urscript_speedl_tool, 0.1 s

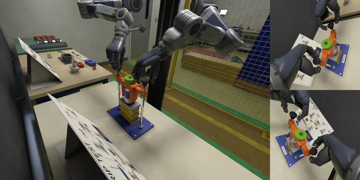R -71 226 606, 0 100 1, -31 1 -95, 41, tips 15 19 124, 24 75 125, 6 75 126, -10 40 66, -22 39 59. L 54 226 461, 1 100 0, 100 -1 1, 41, tips 15 -19 124, 24 -75 125, 7 -75 126, -10 -41 66, -21 -39 59. Base. Camera 517, 2 51 86, 100 -5 0

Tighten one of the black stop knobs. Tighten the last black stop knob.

speedl(in_tool([0.000, 0.000, 0.000, 0.02, -0.01, -1.53]), a=5) # right
rq_move(145) # right
set_thumb([0.000, 0.000, 0.000]) # right
set_index([0.000, 0.000, 0.000]) # right
set_middle([0.000, 0.000, 0.000]) # right
set_ring([0.000, 0.000, 0.000]) # right
set_little([0.000, 0.000, 0.000]) # right
speedl(in_tool([0.000, 0.000, 0.000, -0.02, -0.01, -1.57]), a=5) # left
rq_move(145) # left
set_thumb([0.000, 0.000, 0.000]) # left
set_index([0.000, 0.000, 0.000]) # left
set_middle([0.000, 0.000, 0.000]) # left
set_ring([0.000, 0.000, 0.000]) # left
set_little([0.000, 0.000, 0.000]) # left
set_base([0.000, 0.000, 0.00])
